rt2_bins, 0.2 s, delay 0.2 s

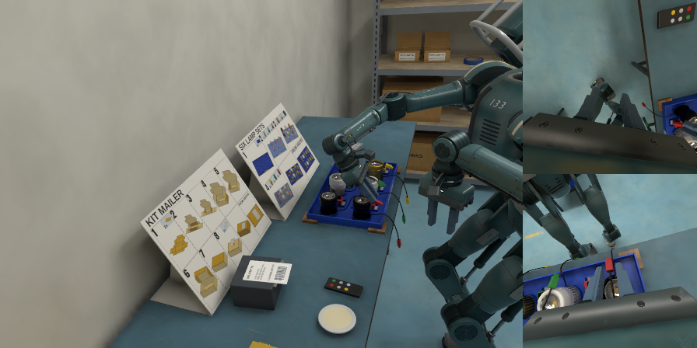R 441 54 890, -55 14 -82, 29 96 -3, 22. L 310 335 979, 0 0 -100, 70 -71 0, 39. Base. Camera 576 1215 1605, 16 -87 -47, -99 -13 -10

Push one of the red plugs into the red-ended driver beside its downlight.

0 125 128 125 128 128 128 205 128 128 128 128 128 128 165 128 128 128
